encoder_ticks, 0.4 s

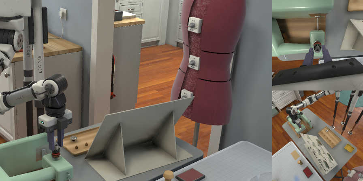R joints 33 60 -61 94 59 -116 20, 780 70 168, 0 1 -100, -43 90 1, 28. Torso joints 667. Base. Camera 2052 -250 901, -84 41 -37, 41 91 7
2418,2736,1353,3114,2719,725,2279,28,667,0,0,2048

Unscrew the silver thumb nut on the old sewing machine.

2418,2736,1353,3114,2719,725,2279,22,667,0,0,2048
